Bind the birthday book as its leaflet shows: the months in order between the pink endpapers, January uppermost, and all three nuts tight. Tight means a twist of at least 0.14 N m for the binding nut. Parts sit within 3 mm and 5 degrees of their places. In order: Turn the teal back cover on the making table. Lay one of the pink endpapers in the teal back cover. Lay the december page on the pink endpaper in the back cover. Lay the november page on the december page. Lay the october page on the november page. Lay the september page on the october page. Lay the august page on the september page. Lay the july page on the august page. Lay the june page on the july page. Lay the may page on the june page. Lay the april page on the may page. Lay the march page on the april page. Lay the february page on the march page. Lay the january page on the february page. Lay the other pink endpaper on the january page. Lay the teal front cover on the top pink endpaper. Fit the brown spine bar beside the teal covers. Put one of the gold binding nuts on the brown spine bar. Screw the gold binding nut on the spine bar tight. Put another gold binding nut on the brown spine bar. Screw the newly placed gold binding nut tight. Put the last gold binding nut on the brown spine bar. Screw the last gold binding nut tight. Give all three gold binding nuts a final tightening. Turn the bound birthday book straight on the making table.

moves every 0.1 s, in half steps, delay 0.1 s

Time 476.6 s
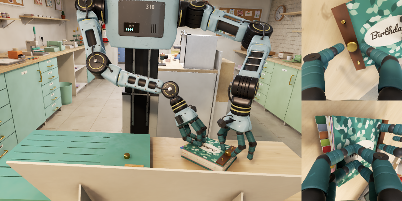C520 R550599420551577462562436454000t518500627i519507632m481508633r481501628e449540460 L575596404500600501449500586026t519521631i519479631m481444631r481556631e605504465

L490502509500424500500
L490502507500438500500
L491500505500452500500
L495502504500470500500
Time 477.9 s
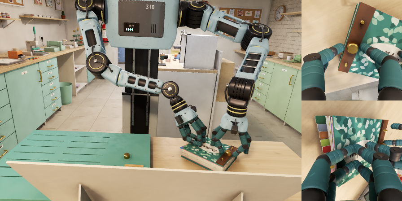C520 R550599420551577462562436454000t518500627i519507632m481508633r481501628e449540460 L573597406500600501407499537026t519521631i519479631m481444631r481556631e604506466

hold
hold
Lt500492500i500508500
Lt500487500i500506501
Li500506501
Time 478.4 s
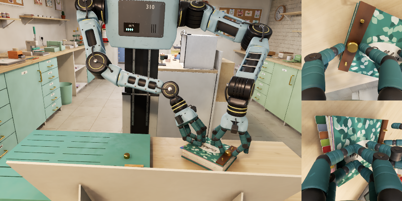C520 R550599420551577462562436454000t518500627i519507632m481508633r481501628e449540460 L573597407500600501407499537020t519518632i519482631m481444631r481556631e605506466

Lt499487498i500507500
Lt499484497i500507500
Lt499482495i500508499
Lt500479492i500509499
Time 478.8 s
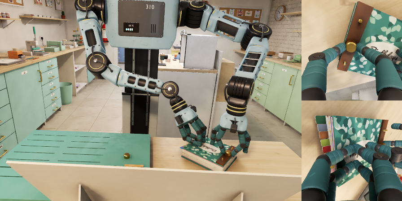C520 R550599420551577462562436454000t518500627i519507632m481508633r481501628e450540460 L572597407499600501407499537015t518513634i519482634m481444631r481556631e605506466

Lt501478489i500510498
hold
Lt502482490
hold
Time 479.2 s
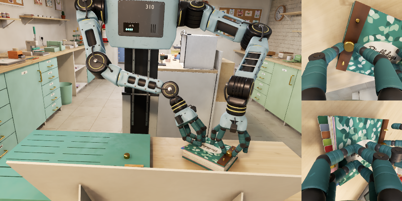C520 R550599420551577462562436454000t518500627i519507632m481508633r481501628e450540460 L572597407500600501407499538013t518509633i519480635m481444631r481556631e605506466

hold
L502502499t499498498
Lt499497497
L502502499500504500500t499495496
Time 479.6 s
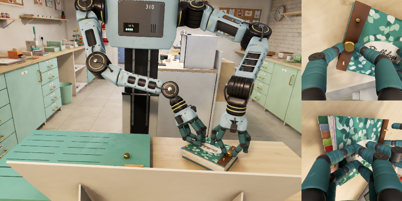C520 R550599420551577462562436454000t518500627i519507632m481508633r481501628e450540460 L573597407500600501407500538015t519512632i519481634m481444631r481556631e605506466

L501500502500516500500t499490495
L501500502500528500500t500485494
L502500499503534501500t500482493
L502500499503530501500t501482493
